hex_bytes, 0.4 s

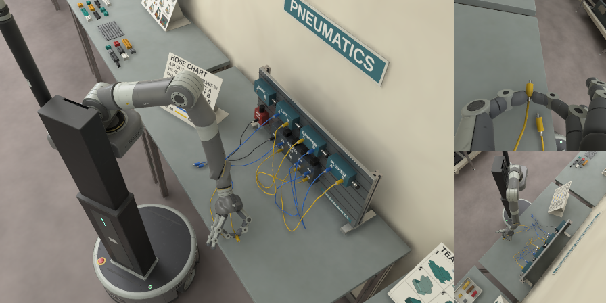R 1 1458 783, 21 70 -68, -90 -14 -42, 6, tips 0 -18 158, 30 110 167, 0 12 161, -30 111 168. Base. Camera 1515, -2 76 64, 100 2 0

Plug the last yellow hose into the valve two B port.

8097C77CB83C8097C4FFF80081C7F58007B08298007E77F48007EC80F800800800
